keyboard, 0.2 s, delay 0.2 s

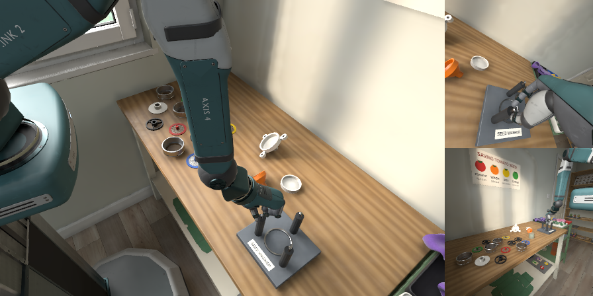R 106 595 334, 0 100 0, 100 0 3, 3, tips 11 34 124, 21 58 125, 6 45 71. Camera 718, 0 72 69, 100 0 0

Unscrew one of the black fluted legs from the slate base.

> x3 thumb 0 9 -2 index 1 -9 -2
